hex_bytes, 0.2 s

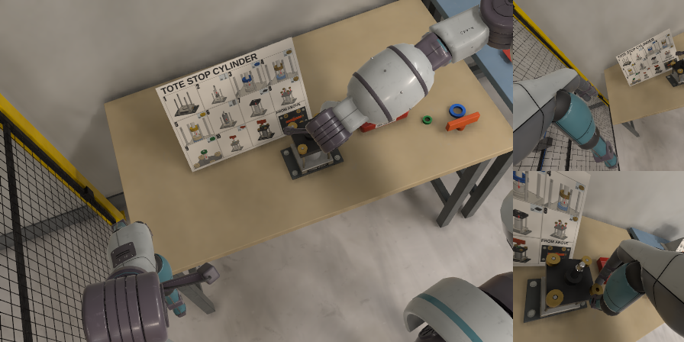R 60 1184 699, 0 100 0, 28 0 96, 10, tips 22 36 153, 24 78 155, 9 54 88. L -254 754 211, 0 100 0, 52 0 -85, 119, tips 21 14 152, 30 -130 154, 6 -130 154. Base. Camera 1350, -11 89 45, 99 12 0

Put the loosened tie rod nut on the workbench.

80B7FC7787FB7F9776FFF8008008008027F27FC8007FF7E1800800800800800800000800800800800800800800800800800800800
